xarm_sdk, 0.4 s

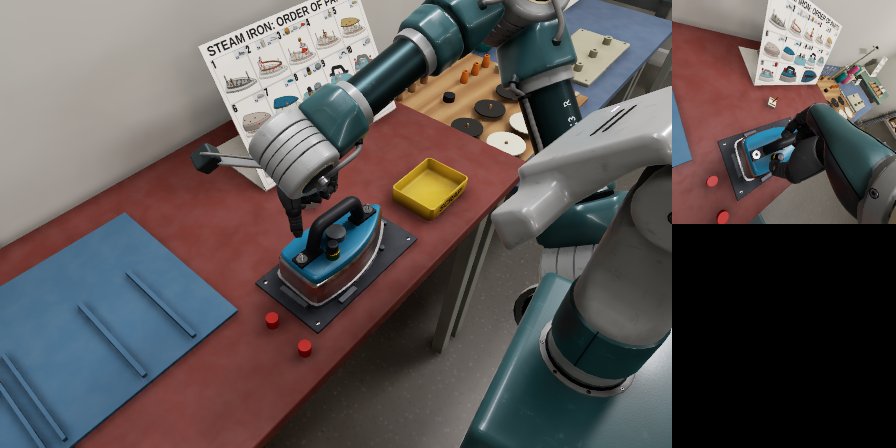R 440 -88 188, 0 0 -100, 51 -86 0, 25, tips 15 19 125, 15 74 125, 7 44 74, -10 40 66, -22 39 60. Base. Camera 113 308 707, 38 -57 -72, -83 -56 0
arm.set_servo_cartesian([440.4, -87.9, 188.2, -179.9, -0.1, 30.8])
arm.set_gripper_position(218)
arm.move_thumb(14.9, 19.3, 124.7)
arm.move_index(14.7, 74.0, 125.5)
arm.move_middle(6.7, 43.9, 74.3)
arm.move_ring(-9.6, 40.4, 65.8)
arm.move_little(-21.6, 39.2, 59.8)
base.move(0.0, 0.0, 0.0)

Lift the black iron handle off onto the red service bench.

arm.set_servo_cartesian([437.8, -112.6, 190.2, -180.2, 0.1, 47.6])
arm.set_gripper_position(216)
arm.move_thumb(15.0, 18.6, 124.6)
arm.move_index(14.6, 73.8, 125.4)
arm.move_middle(6.6, 44.0, 74.5)
arm.move_little(-20.7, 38.7, 59.1)
base.move(0.1, 0.0, 0.0)
